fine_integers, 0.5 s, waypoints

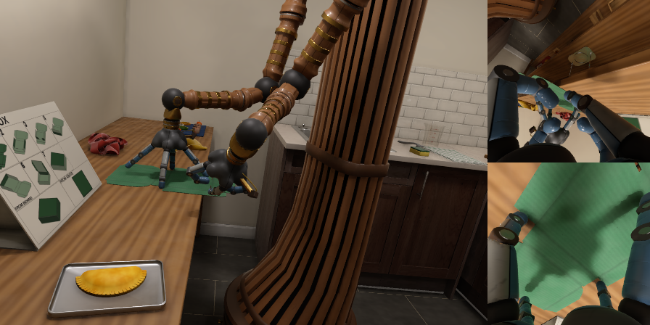R 574 -97 855, 1 0 -100, 27 96 0, 195, tips 0 -110 179, 146 0 158, 0 110 179, -146 0 157. L 467 176 901, 15 -60 -79, 24 80 -56, 15, tips 0 0 178, 34 0 132, 0 -34 132, -34 0 132. Camera 733 1163 1297, -33 -90 -28, -94 30 13
57415,-9697,85502,4335,31015,-33,19540,0,-11024,17904,14581,15,15771,7,10993,17882,-14638,11,15724,46724,17619,90053,2655,27687,-9007,1457,0,-15,17849,3441,-24,13192,4,-3432,13198,-3415,43,13209

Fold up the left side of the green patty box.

56545,-9440,85250,4325,31078,-34,19540,0,-10892,17930,14557,16,15822,118,10822,17953,-14645,12,15749,46741,17620,90045,2654,27686,-9005,1467,0,-35,17892,3385,-24,13245,-6,-3388,13247,-3427,47,13201
